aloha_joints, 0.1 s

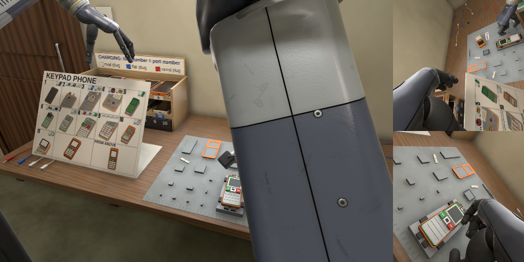R joints -36 -38 36 109 41 -46 -33, 307 -244 873, -1 0 -100, 91 41 -1, 28, tips 15 17 107, 16 77 107, 6 44 74, -10 41 65, -22 39 60. L joints 62 61 -63 106 86 -90 -29, 429 196 1153, 0 0 -100, -42 91 0, 96, tips 15 12 123, 21 -106 124, 4 -106 125, -13 -107 122, -28 -104 102. Torso joints 731. Base. Camera -141 -245 1294, 83 25 -49, 29 -96 1
[1.087, 1.057, -1.093, 1.859, 1.494, -1.567, -0.513, 1.00, 0.015, 0.012, 0.123, 0.021, -0.106, 0.124, 0.004, -0.106, 0.125, -0.013, -0.107, 0.122, -0.028, -0.104, 0.102, -0.620, -0.658, 0.637, 1.909, 0.723, -0.803, -0.583, 0.29, 0.015, 0.017, 0.107, 0.016, 0.077, 0.107, 0.006, 0.044, 0.074, -0.010, 0.041, 0.065, -0.022, 0.039, 0.060, 0.731, 0.000, 0.000, 0.000]

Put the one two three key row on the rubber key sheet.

[1.087, 1.058, -1.093, 1.858, 1.494, -1.568, -0.513, 1.00, 0.015, 0.012, 0.123, 0.021, -0.106, 0.124, 0.004, -0.106, 0.125, -0.013, -0.107, 0.122, -0.028, -0.104, 0.102, -0.850, -0.748, 0.880, 1.812, 1.115, -0.892, -0.980, 0.30, 0.015, 0.017, 0.106, 0.016, 0.077, 0.107, 0.006, 0.044, 0.074, -0.010, 0.040, 0.066, -0.022, 0.039, 0.059, 0.731, 0.000, 0.000, 0.000]
